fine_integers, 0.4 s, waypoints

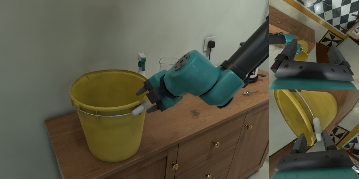R 648 -300 274, 60 -37 -71, -60 37 -71, 50. L 447 -36 564, 0 0 -100, 49 87 0, 94. Camera 581 243 621, 17 -85 -49, -98 -19 -1
64808,-29965,27437,-12637,22687,-9408,4969,44735,-3626,56414,7994,30379,-2,9400

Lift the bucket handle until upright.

66298,-31003,25582,-12638,22680,-9413,4969,44731,-3629,56414,7994,30380,-2,9400
